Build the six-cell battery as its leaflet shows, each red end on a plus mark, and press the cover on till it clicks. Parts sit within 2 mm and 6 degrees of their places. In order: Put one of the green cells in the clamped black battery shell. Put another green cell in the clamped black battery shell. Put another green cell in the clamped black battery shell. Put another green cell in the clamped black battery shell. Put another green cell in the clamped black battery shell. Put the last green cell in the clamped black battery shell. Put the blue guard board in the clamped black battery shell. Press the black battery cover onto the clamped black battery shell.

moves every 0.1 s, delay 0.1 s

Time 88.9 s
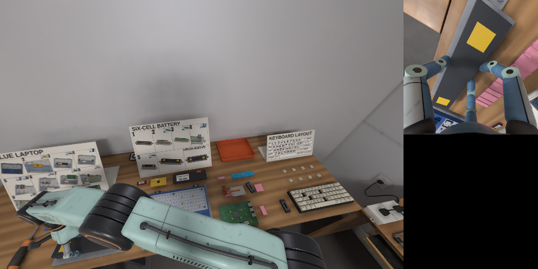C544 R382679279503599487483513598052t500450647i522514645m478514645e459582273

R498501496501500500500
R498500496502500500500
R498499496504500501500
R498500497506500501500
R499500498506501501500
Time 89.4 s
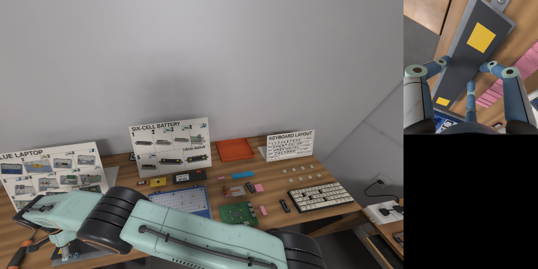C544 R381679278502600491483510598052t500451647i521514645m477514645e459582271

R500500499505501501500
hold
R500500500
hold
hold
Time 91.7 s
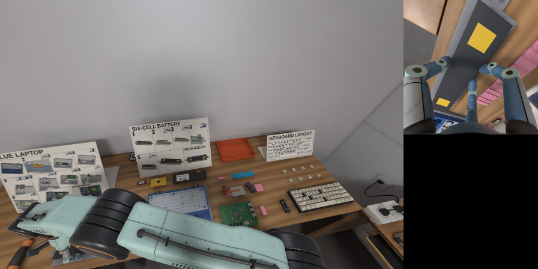C544 R382680278501600497483503599049t500452646i519515644m481516644e459580269

hold
R500498501t500516498i493492497m506492497
R500499501t500505499i498497499m501497499
Rt500499500i501501500m499501500
R500497500
R500492500t500498500i503501500m498501500
R500487500t500500499i501500500
R502479500t500492500i515507501m485507501
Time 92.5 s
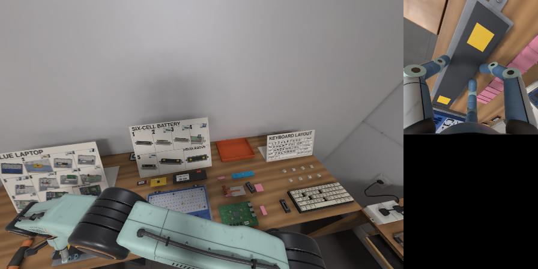C544 R382678278501600498484503599054t500449646i521516644m480517644e459579269

R505471499501500500500t500484500i527513502m473513502
R509463498t500489500i526512502m474511502
R514460497501500501500t500498500i518507501
R519460497t500505500i508503500m492502500
R521464497501500500500
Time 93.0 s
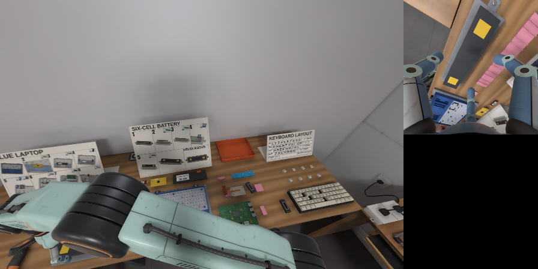C544 R386660277499600499483501599101t500437646i548529647m452529647e465563269

R521471497t500503500
R519479497i501500500
R513487498
R508492499
hold
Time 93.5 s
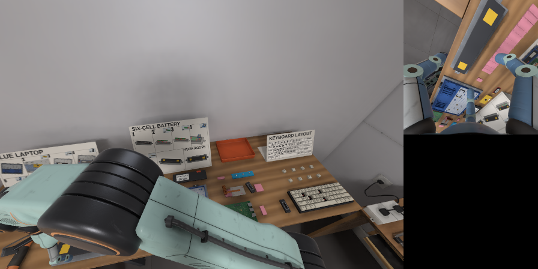C544 R396647276499600500483500599101t500441646i550529647m450529646e474547268

R501500500
hold
hold
hold
hold
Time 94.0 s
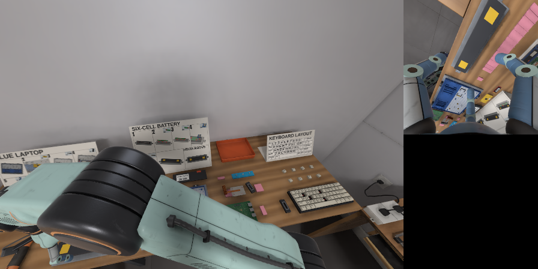C544 R396647276500600500483500599101t500441646i550529647m450529646e475546268

hold
hold
hold
hold
hold
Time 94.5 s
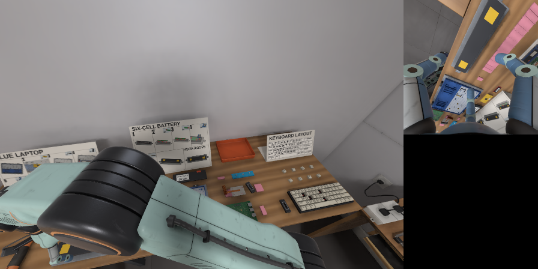C544 R396647276500600500483500599101t500441646i550529647m450529646e475546268

done
